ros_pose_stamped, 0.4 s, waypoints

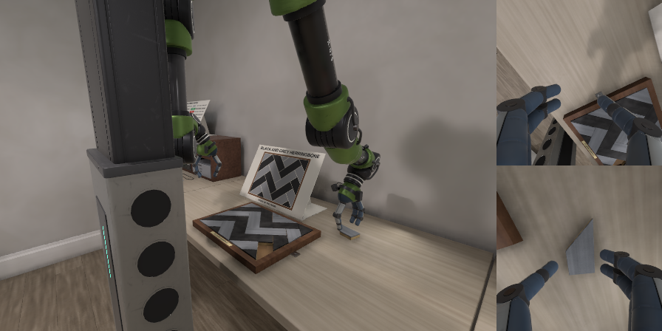R 548 -112 846, 4 0 -100, 98 -18 3, 60, tips 0 -39 146, 12 37 147, -12 38 147. L 282 427 969, -3 2 -100, 82 -56 -3, 52, tips 0 35 145, 12 -34 146, -12 -34 146. Base. Camera -217 -501 1235, 61 76 -21, 78 -62 -1
right_pose: {position: {x: 0.5477, y: -0.1124, z: 0.8465}, orientation: {x: 0.768, y: 0.640, z: 0.013, w: 0.012}}
right_gripper: {position: 0.0599}
right_thumb: {thumb_x: 0.0000, thumb_y: -0.0394, thumb_z: 0.1457}
right_index: {index_x: 0.0115, index_y: 0.0375, index_z: 0.1465}
right_middle: {middle_x: -0.0115, middle_y: 0.0378, middle_z: 0.1467}
left_pose: {position: {x: 0.2818, y: 0.4273, z: 0.9692}, orientation: {x: -0.884, y: -0.466, z: 0.010, w: 0.014}}
left_gripper: {position: 0.0520}
left_thumb: {thumb_x: 0.0000, thumb_y: 0.0350, thumb_z: 0.1451}
left_index: {index_x: 0.0115, index_y: -0.0344, index_z: 0.1462}
left_middle: {middle_x: -0.0115, middle_y: -0.0338, middle_z: 0.1463}
base: {forward: 0.0000, left: 0.0000, turn_left: 0.000}

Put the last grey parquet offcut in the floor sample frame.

right_pose: {position: {x: 0.5487, y: -0.1177, z: 0.8195}, orientation: {x: 0.767, y: 0.642, z: 0.010, w: 0.013}}
right_gripper: {position: 0.0602}
right_thumb: {thumb_x: 0.0000, thumb_y: -0.0397, thumb_z: 0.1456}
right_index: {index_x: 0.0115, index_y: 0.0382, index_z: 0.1465}
right_middle: {middle_x: -0.0115, middle_y: 0.0381, middle_z: 0.1467}
left_pose: {position: {x: 0.2816, y: 0.4276, z: 0.9691}, orientation: {x: -0.884, y: -0.466, z: 0.010, w: 0.014}}
left_gripper: {position: 0.0522}
left_thumb: {thumb_x: 0.0000, thumb_y: 0.0345, thumb_z: 0.1451}
left_index: {index_x: 0.0115, index_y: -0.0340, index_z: 0.1463}
left_middle: {middle_x: -0.0115, middle_y: -0.0335, middle_z: 0.1464}
base: {forward: 0.0000, left: -0.0001, turn_left: 0.000}
